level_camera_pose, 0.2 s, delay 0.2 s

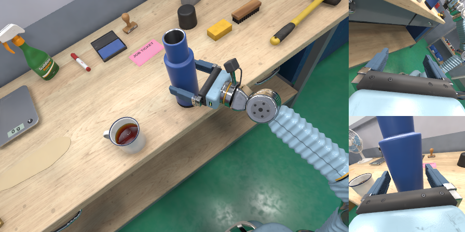R -62 472 390, -85 0 53, 53 0 85, 94. L -300 639 -87, 39 36 85, 88 -43 -22, 94. Camera 1487, -16 86 49, 98 18 0
R484618347415500553553500585094 L425660228539536585588457478094

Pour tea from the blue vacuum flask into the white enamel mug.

R500617338415500552552500585094
